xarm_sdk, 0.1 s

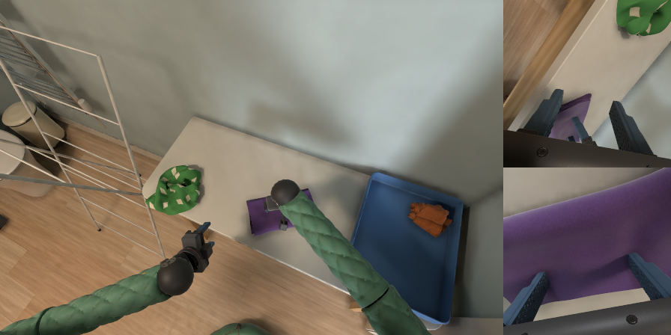R 695 73 25, 15 10 -98, -56 83 0, 100. L 478 240 120, 69 13 -71, 62 40 67, 60. Base. Camera 368 -44 953, 41 27 -87, 43 -90 -8
right.set_servo_cartesian([695.4, 72.9, 25.1, -179.9, 10.5, -145.8])
right.set_gripper_position(776)
left.set_servo_cartesian([478.1, 239.6, 120.2, 136.8, 11.2, 112.5])
left.set_gripper_position(461)
base.move(0.0, 0.0, 0.0)

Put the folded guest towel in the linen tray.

right.set_servo_cartesian([688.0, 66.8, 24.5, -179.9, 10.4, -152.2])
left.set_servo_cartesian([474.1, 237.0, 115.5, 134.7, 10.8, 110.6])
